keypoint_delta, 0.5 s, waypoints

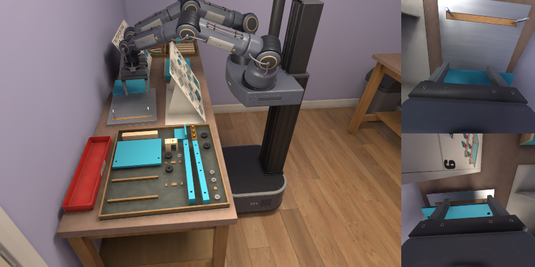R -342 624 1287, -1 100 3, 99 0 16, 90. L -315 623 1122, 1 100 -4, -99 0 -16, 90. Base. Camera 713, 0 62 78, 100 0 0

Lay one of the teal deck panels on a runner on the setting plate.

R503515498498499495498501495 L502514507497499501497502501
